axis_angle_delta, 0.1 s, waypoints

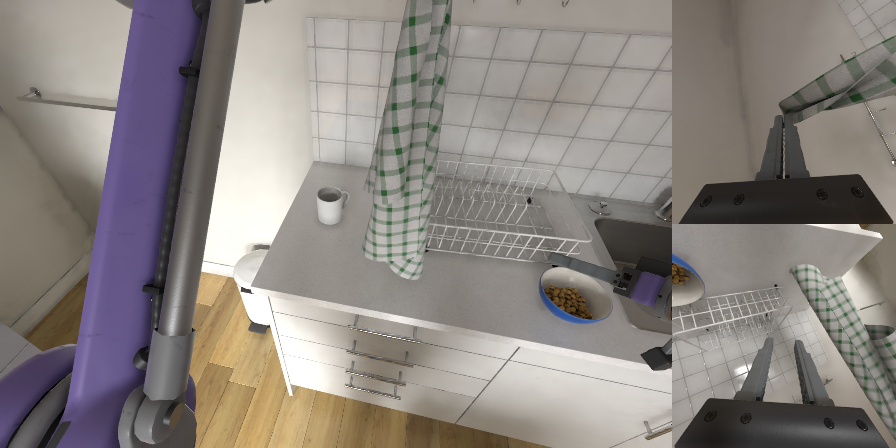R 464 -279 286, 72 50 -47, -29 84 45, 30. L 550 28 762, 71 -63 31, 51 16 -85, 2. Camera 36 18 707, 71 16 -69, 22 -98 0

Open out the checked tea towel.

right position: 0.0 0.7 -0.8; rotation: 0.83 0.53 -0.16 9.1
left position: -0.2 0.0 0.2; rotation: 0.63 -0.77 0.00 2.2; gripper: 0.0
